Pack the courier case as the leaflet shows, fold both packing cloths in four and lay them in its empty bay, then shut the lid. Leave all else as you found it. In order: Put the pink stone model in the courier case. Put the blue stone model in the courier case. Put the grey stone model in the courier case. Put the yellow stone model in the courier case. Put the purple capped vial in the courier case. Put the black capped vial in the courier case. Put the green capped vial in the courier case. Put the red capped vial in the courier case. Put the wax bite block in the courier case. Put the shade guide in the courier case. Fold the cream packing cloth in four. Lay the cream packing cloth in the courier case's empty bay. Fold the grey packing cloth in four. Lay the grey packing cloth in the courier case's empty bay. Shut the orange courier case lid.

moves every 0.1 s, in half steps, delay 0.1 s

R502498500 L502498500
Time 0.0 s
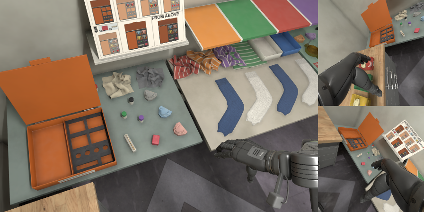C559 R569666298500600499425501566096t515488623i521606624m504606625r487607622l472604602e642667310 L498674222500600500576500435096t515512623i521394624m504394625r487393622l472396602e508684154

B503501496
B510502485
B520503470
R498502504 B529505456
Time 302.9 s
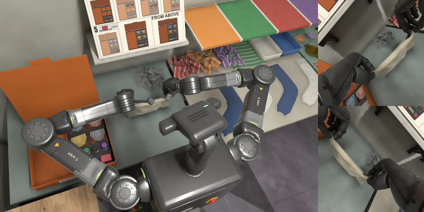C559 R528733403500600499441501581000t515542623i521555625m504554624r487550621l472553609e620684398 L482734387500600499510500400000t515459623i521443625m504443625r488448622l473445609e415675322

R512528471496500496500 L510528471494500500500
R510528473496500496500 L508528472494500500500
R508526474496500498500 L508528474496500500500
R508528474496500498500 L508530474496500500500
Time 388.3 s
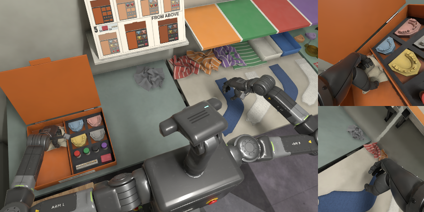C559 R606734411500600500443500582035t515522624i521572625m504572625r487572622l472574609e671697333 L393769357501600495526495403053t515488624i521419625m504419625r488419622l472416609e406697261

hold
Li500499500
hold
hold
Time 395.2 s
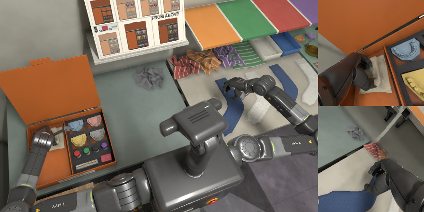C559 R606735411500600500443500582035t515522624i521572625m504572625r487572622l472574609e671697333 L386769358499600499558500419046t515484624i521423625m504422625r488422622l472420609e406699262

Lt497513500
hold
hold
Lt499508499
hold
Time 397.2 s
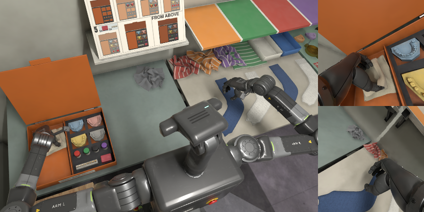C559 R606734411500600500443500582035t515522624i521572625m504572625r487572622l472574609e671697333 L386769358499600499558500419062t529500624i521423625m504423625r488422622l472420609e406699262

Lt505501499
Lt505501499
Lt505501500
Lt505501500
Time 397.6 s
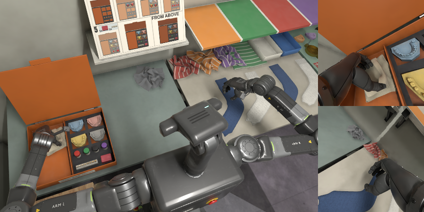C559 R606734411500600500443500582035t515522624i521572625m504572625r487572622l472574609e671697333 L386769358499600500558500419063t534501623i521423625m504423625r488422622l472420609e406699262

Lt505501499
Lt505500499
Lt505500499
Lt505500499
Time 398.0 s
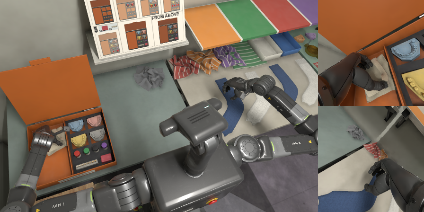C559 R606734411500600500443500582035t515522624i521572625m504572625r487572622l472574609e671697333 L386769358499600500558500419063t540501623i521423625m504423625r488422622l472420609e406699262

Lt505500499
Lt505500499
Lt505500499
Lt505500499
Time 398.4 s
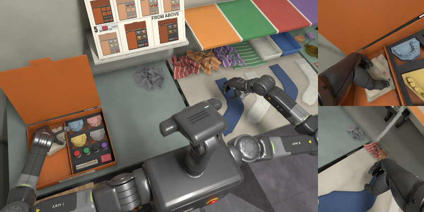C559 R606734411500600500443500582035t515522624i521572625m504572625r487572622l472574609e671697333 L386769358499600500558500419063t545501622i521423625m504423625r488422622l472420609e406699262

Lt505500499
Lt503500499
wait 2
Lt489497502
hold
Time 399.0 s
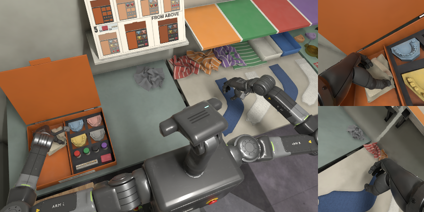C559 R606734411500600500443500582035t515522624i521572625m504572625r487572622l472574609e671697333 L386769358499600500558500419063t550501620i521423625m504423625r488422622l472420609e406699262

Lt489497502
Lt490498502
Lt489499502
Lt489499501
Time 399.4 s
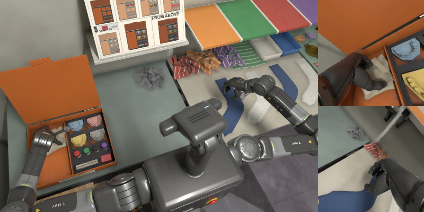C559 R606734411500600500443500582035t515522624i521572625m504572625r487572622l472574609e671697333 L386769358499600500558500419060t537498623i521423625m504423625r488422622l472420609e406699262

Lt489499501
Lt489498500
Lt489498500
Lt491498500
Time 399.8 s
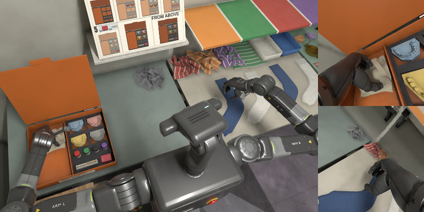C559 R606734411500600500443500582035t515522624i521572625m504572625r487572622l472574609e671697333 L386769358499600500558500419059t524497624i521423625m504423625r488422622l472420609e406699262

hold
hold
Lt499500500
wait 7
L500496500
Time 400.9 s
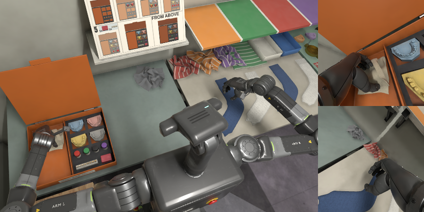C559 R606734411500600500443500582035t515522624i521572625m504572625r487572622l472574609e671697333 L386769358499600500558500419058t516496624i521423625m504423625r488422622l472420609e406699262

L500492500
L500488502
L498486504
L496482502
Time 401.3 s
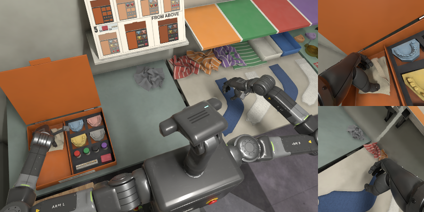C559 R606734411500600500443500582035t515522624i521572625m504572625r487572622l472574609e671697333 L386767358499600500558500419058t515496624i521423625m504423625r488422622l472420609e406699262

L494478500500502500500
L490468495500506500500
L486458493500510500500
L485454491500510500500
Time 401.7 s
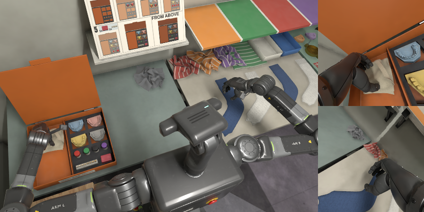C559 R606734411500600500443500582035t515522624i521572625m504572625r487572622l472574609e671697333 L384762357499600500556500417058t515496624i521423625m504423625r488422622l472420609e406696261

L485452491500510500500
L485454491500510500500
L485458491498508498500
L492474495498506498500
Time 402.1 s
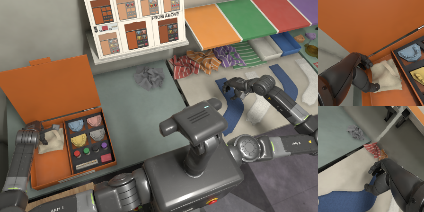C559 R606734411500600500443500582035t515522624i521572625m504572625r487572622l472574609e671697333 L381752355499600500549500413058t515496624i521423625m504423625r488422622l472420609e407691258

L496488500500502500500
L500498502
hold
L506500504t500495500i500503500m500503500r500503500l500503500
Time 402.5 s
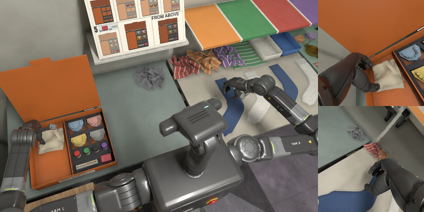C559 R606734411500600500443500582035t515522624i521572625m504572625r487572622l472574609e671697333 L380750354499600500548500412058t515496624i521423625m504423625r488422622l472420609e408690257

L531492510t500489500i500505500m500505500r500505500l500506500
L559482520502500500500t500486500i500505500r500505500
L573476525502500502500t500486500i500505500m500505500r500506500l500506500
L573476525502500502500t500496500i500501500m500501500l500503500
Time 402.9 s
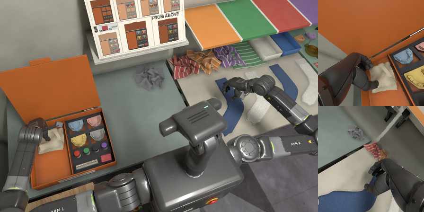C559 R606734411500600500443500582035t515522624i521572625m504572625r487572622l472574609e671697333 L388747357499600500548501412042t515485624i521428625m504427625r488427622l472425609e408690257

L573474525t500496500i500504500m500503500
L573474525502500500500t500499500i500502500
L573476525t500495500
L572480527502500500500t500498500i500501500
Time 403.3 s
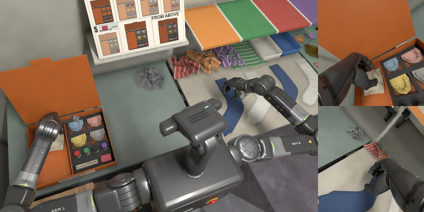C559 R606734411500600500443500582035t515522624i521572625m504572625r487572622l472574609e671697333 L404742362498600502548503413034t515480624i521431625m504430625r488430622l472428609e407694260

L578488535t500491499i500504499m500502500
L585496546t500498500i500499500m500500501e493568576
L587500550i500499500m500499500
L587500550m500499500
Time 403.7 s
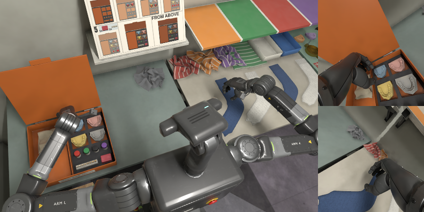C559 R606735411500600500443500582035t515522624i521572625m504572625r487572622l472574609e671697333 L421740370498600503548504413027t515474624i521432625m504431626r488430622l472428609e405706272

L587504548
L589506548
L589504548
L589500550
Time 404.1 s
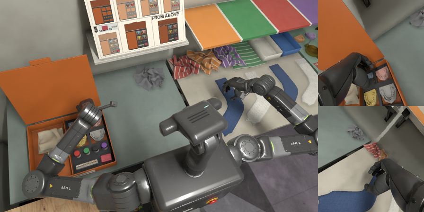C559 R606735411500600500443500582035t515522624i521572625m504572625r487572622l472574609e671697333 L440741380498600503548503413030t515476624i521431625m504430625r488430622l472428609e408718293

L587502550
L585504552
L572512559e546512585
L564518564
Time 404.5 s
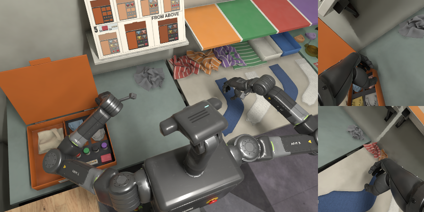C559 R606735411500600500443500582035t515522624i521572625m504572625r487572622l472574609e671697333 L459741392498600502548503412030t515476624i521431625m504430625r488430622l472428609e417725315

L558524566
L558526566
L558526568
L559526570
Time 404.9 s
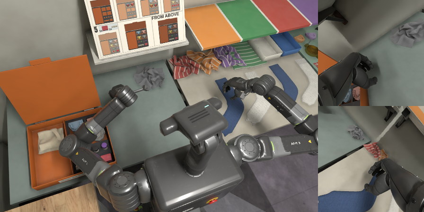C559 R607735411500600500443500582035t515522624i521572625m504572625r487572622l472574609e671697333 L472747406498600502548503413030t515476624i521431625m504430625r488430622l472428609e428728331

L560526568
L560524568502500500500
L558522568e563494548
L558524568e563490544
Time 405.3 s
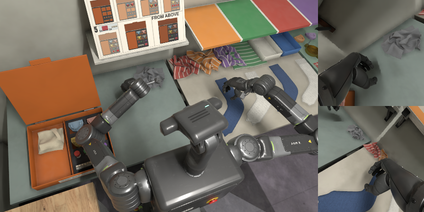C559 R607735411500600500443500582035t515522624i521572625m504572625r487572622l472574609e671697333 L485752421498600502548503413030t515476624i521431625m504430625r488430622l472428609e442729343

L552524564
L546524557
L533524546
L520524535
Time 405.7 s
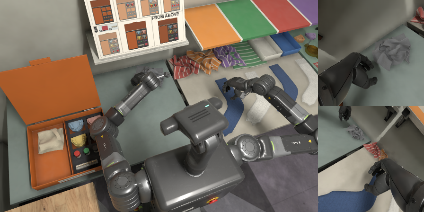C559 R607735411500600500443500582035t515522624i521572625m504572625r487572622l472574609e671697333 L496758435498600502548503413030t515476624i521431625m504430625r488430622l472428609e455727352

L514524531
L514524531
L514524531502500500500
L512522527e527488514
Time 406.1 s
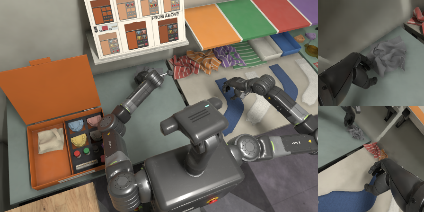C559 R606735411500600500443500582035t515522624i521572625m504572625r487572622l472574609e671697333 L499764442498600502548503413030t515476624i521431625m504430625r488430622l472428609e463727355

L509512517e513488509
L502502504e504494504
hold
hold
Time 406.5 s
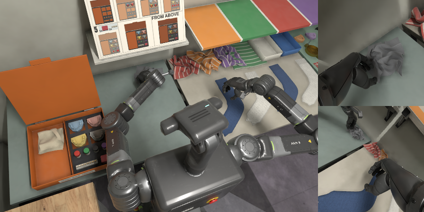C559 R606735411500600500443500582035t515522624i521572625m504572625r487572622l472574609e671697334 L501766445497600503548504413030t515476624i521431625m504430625r488430622l472428609e467725357

hold
hold
hold
L498496498
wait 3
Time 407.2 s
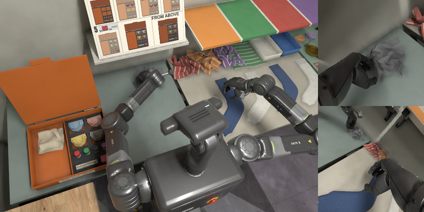C559 R606735411500600500443500582035t515522624i521572625m504572625r487572622l472574609e671697334 L501766445497600503548504413030t515476624i521431625m504430625r488430622l472428609e466725357

L500504498
L500510498e498496500
L500514496e496492502
L498510498e496492502
L498512498e500494502
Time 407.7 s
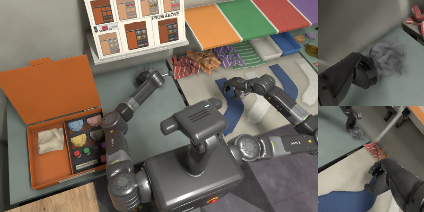C559 R606735411500600500443500582035t515522624i521572625m504572625r487572622l472574609e671697333 L501768445497600503548504413030t515476624i521431625m504430625r488430622l472428609e466724357

L498510498e500496502
L500506498e500496500
hold
hold
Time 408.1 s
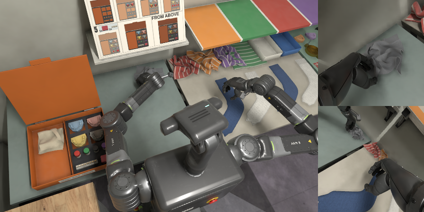C559 R606735411500600500443500582035t515522624i521572625m504572625r487572622l472574609e671697333 L501771445497600503548504413030t515476624i521431625m504430625r488430622l472428609e465723357

hold
L498500498
L498502498
L498504498
L498504498
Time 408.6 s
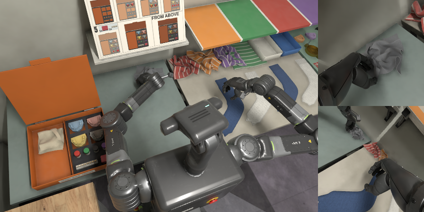C559 R606735411500600500443500582035t515522624i521572625m504572625r487572622l472574609e671697333 L501771445497600503548504413030t515476624i521431625m504430625r488430622l472428609e465723357

L500504500
L498506500
hold
hold
Lt500496500i500505500m500505500r500506500l500505500
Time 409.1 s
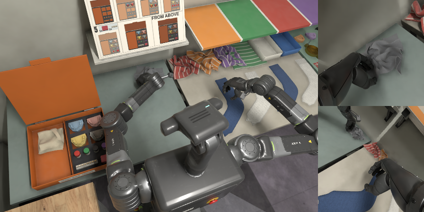C559 R607735411500600500443500582035t515522624i521572625m504572625r487572622l472574609e671697333 L501771445498600503548504413030t515476624i521431625m504430625r488430622l472428609e466724357

hold
Lt500496500i500505500m500505500r500506500l500505500
Lt500496500i500503500m500504500l500504500
Lt501496500
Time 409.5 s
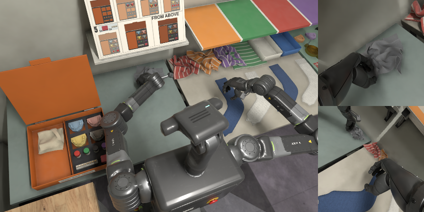C559 R607735411500600500443500582035t515522624i521572625m504572625r487572622l472574609e671697333 L501771445498600503548504413022t514473624i521436625m504435625r488436622l472433609e466724357

Lt501498500m500501500
Lt501494499i500504499m500502499r500506500l501506500
Lt501489497i500507498m500504499l501506500
Lt502485495i500509497m500505498
Lr500503499l500503500
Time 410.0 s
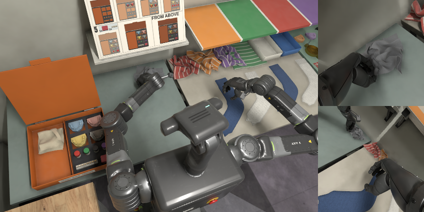C559 R607735411500600500443500582035t515522624i521572625m504572625r487572622l472574609e671697333 L501772445498600503548504413012t515467623i521441625m504439625r488441622l473439609e466724357

Lt501493498
Li500502500
Lm500501500r500501500
Li500503499m500502500r500501500l500501500
Lt500494498i500504499m500502500r500502500l500502500
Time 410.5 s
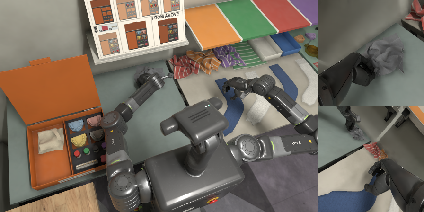C559 R606735411500600500443500582035t515522624i521572625m504572625r487572622l472574609e671697334 L501772445497600503548504413000t516459621i521445623m504443623r488445621l472443609e466724357

Lm500502500
hold
Li499505499m500502500r500501500l500501500
Lt500493498r500501500l500501500
hold
Li500505499m500502500r500502500l500501500
L498500498t501492498l500502500
Li500506498m500503499
L500498498t501491497i500507498r500501500
L500496498t501490497m501503499r500502500l500501500
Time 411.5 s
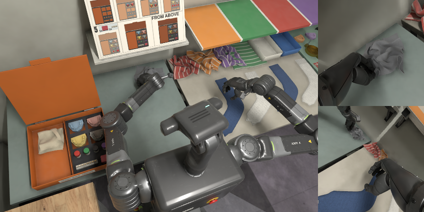C559 R606735411500600500443500582035t515522624i521572625m504572625r487572622l472574609e671697333 L501772445497600503548504413000t516459622i521446625m504445624r488448621l472447609e466724357

L500492498l500501500
L498490500
L496488498i499508497m500504499r500501500l500501500
L496486494l500501500
